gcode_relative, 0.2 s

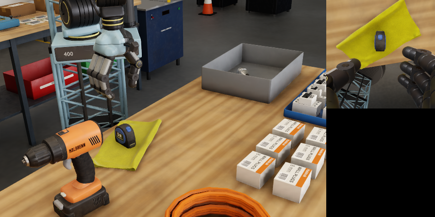R 598 125 203, 1 0 -100, 52 -85 0, 74, tips 0 -50 176, 30 48 178, 0 48 179, -30 47 178. Camera 1695 116 641, -89 12 -43, 14 99 -3

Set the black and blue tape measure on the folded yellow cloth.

G91 G1 X-0.4 Y-0.5 Z16.4 A0.0 B0.0 C0.0 S74.8
